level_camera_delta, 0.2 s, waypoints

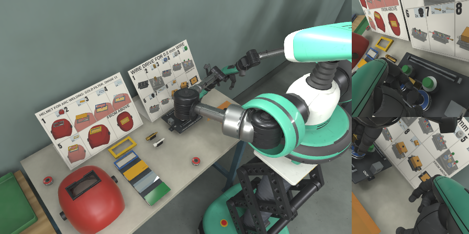R 258 880 1044, 0 100 0, -90 0 43, 32, tips 15 14 124, 15 79 125, 6 44 74, -10 40 66, -21 39 59. L 85 927 943, 0 100 1, 97 0 22, 20, tips 15 -22 125, 15 -71 126, 6 -44 74, -10 -40 66, -22 -39 60. Base. Camera 1032, 0 73 68, 100 0 0

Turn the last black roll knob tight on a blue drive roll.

R500500499500500500501t500499500i500500500m500499499r500500500l501500499 L502500498498441499499t501500500i500500500m500500500r500500500l500500500 B500500500
